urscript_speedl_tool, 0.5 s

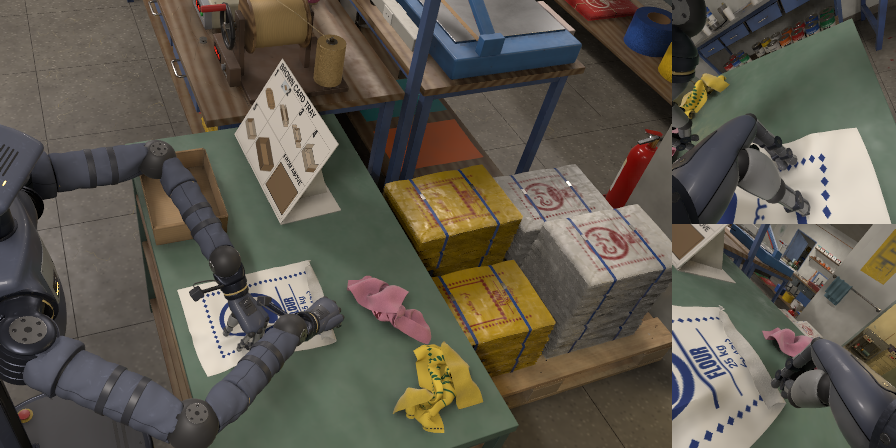R 118 1373 995, 14 95 27, 62 -30 72, 0, tips 15 54 119, 23 46 124, 5 40 119, -10 43 56, -22 42 51. L -71 1415 942, -9 99 -11, -76 0 65, 40, tips 15 9 124, 23 -46 124, 6 -46 124, -10 -40 66, -21 -39 59. Base. Camera 2270, 8 72 69, 99 -11 0

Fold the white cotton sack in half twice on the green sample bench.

speedl(in_tool([0.000, 0.000, 0.000, 0.00, 0.00, 0.00]), a=5) # right
rq_move(254) # right
set_thumb([0.000, 0.000, 0.000]) # right
set_index([0.000, 0.000, 0.000]) # right
set_middle([0.000, 0.000, 0.000]) # right
set_ring([0.000, 0.000, 0.000]) # right
set_little([0.000, 0.000, 0.000]) # right
speedl(in_tool([0.000, 0.000, 0.000, 0.00, 0.00, 0.00]), a=5) # left
rq_move(255) # left
set_thumb([0.004, -0.108, -0.006]) # left
set_index([-0.014, 0.039, -0.022]) # left
set_middle([-0.004, 0.035, -0.026]) # left
set_ring([0.000, 0.000, -0.010]) # left
set_little([0.002, -0.003, -0.008]) # left
set_base([0.000, 0.000, 0.000])
